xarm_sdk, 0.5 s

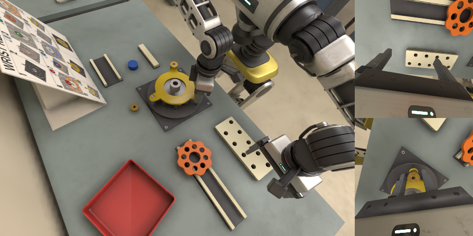R 291 132 86, 0 0 -100, 59 81 0, 40. L 269 435 116, 0 0 -100, 0 -100 0, 110. Base. Camera 547 384 566, -27 -37 -89, -89 45 8
right.set_servo_cartesian([291.4, 132.3, 85.5, 179.9, 0.1, 144.1])
right.set_gripper_position(311)
left.set_servo_cartesian([269.3, 434.6, 115.5, -180.0, 0.0, 0.0])
left.set_gripper_position(850)
base.move(0.0, 0.0, 0.0)

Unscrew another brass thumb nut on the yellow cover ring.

right.set_servo_cartesian([291.0, 132.7, 85.8, 179.8, 0.0, 122.2])
base.move(-0.1, 0.0, 0.0)
